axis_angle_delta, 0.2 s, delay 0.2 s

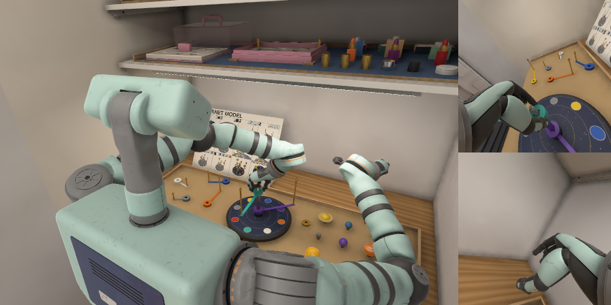R 670 -296 201, 52 6 -85, 71 -58 40, 35, tips 13 6 104, 13 71 105, 5 37 62. L 506 43 140, 21 16 -96, 55 -83 -2, 16, tips 14 -19 104, 12 -58 105, 5 -37 53. Base. Camera -220 -345 737, 72 50 -48, 54 -84 -6

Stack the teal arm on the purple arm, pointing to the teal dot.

right position: 0.0 0.0 0.0; rotation: -0.99 -0.10 -0.02 0.1; gripper: 3.5; thumb: 0.0 -0.1 0.0; index: 0.0 0.1 0.0; middle: 0.0 0.0 0.0
left position: -0.1 -0.1 -0.3; rotation: 0.41 -0.91 0.01 1.5; gripper: 0.1; thumb: 0.3 -3.4 -1.4; index: 0.7 3.4 -1.7; middle: 0.0 0.0 0.0
base: 0.0 0.0 0.0
